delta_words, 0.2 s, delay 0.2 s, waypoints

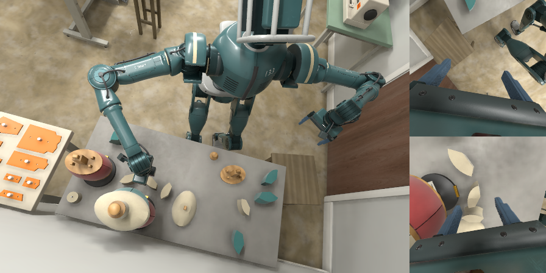R -111 936 166, 0 100 0, 19 0 98, 69. L 583 791 338, 0 100 0, -61 0 79, 106. Base. Camera 1835, 14 93 34, 99 -15 0

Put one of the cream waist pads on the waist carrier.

R right 6 down 43 near 12 ccw 4 L left 1 tipaway 0 B500500500
